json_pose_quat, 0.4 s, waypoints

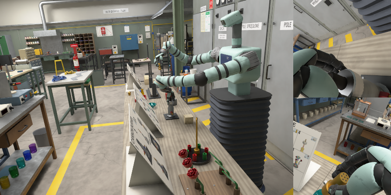R 524 -293 351, -3 50 -86, 100 7 0, 10, tips 12 27 104, 20 48 105, 5 50 105. L 490 1 122, 1 0 -100, 67 74 0, 43, tips 13 -11 105, 20 -67 105, 5 -67 106. Base. Camera 716 1447 629, -3 -95 -30, -100 6 -8
{"right": {"position": [0.524, -0.293, 0.351], "rotation": [0.192, -0.659, -0.705, -0.178], "gripper": 0.010, "thumb": [0.012, 0.027, 0.104], "index": [0.020, 0.048, 0.105], "middle": [0.005, 0.050, 0.105]}, "left": {"position": [0.490, 0.001, 0.122], "rotation": [0.004, 0.360, 0.933, -0.001], "gripper": 0.043, "thumb": [0.013, -0.011, 0.105], "index": [0.020, -0.067, 0.105], "middle": [0.005, -0.067, 0.106]}, "base": [0.000, 0.000, 0.000]}

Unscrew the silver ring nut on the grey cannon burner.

{"right": {"position": [0.524, -0.292, 0.352], "gripper": 0.000, "thumb": [0.014, 0.042, 0.099], "index": [0.019, 0.042, 0.103], "middle": [0.005, 0.041, 0.101]}, "left": {"position": [0.489, 0.002, 0.123], "rotation": [-0.002, 0.386, 0.922, 0.001], "gripper": 0.025, "thumb": [0.013, -0.032, 0.101], "index": [0.020, -0.057, 0.104], "middle": [0.005, -0.057, 0.103]}}
